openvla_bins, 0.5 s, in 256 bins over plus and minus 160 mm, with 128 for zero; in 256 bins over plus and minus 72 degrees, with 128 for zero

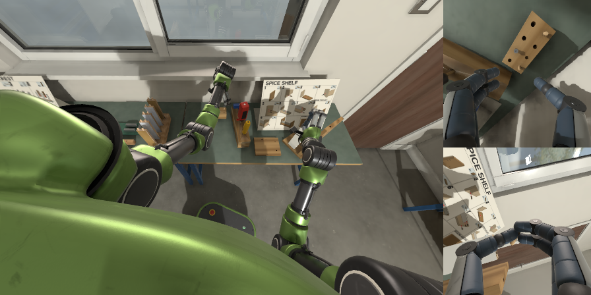R 383 -148 618, 30 -91 29, 5 -29 -96, 0, tips 0 -7 129, 12 4 129, -12 8 131. L 10 -293 923, 10 51 85, -48 -72 49, 57, tips 0 37 145, 12 -37 146, -12 -37 146. Base. Camera 802, 0 -47 -88

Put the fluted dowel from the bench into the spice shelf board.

178 136 111 163 86 170 0 128 128 128 128 128 128 128 128 128 128 128 128 128 128 128 116 128 128 128 128 128 128 128 128 128 128 128 128
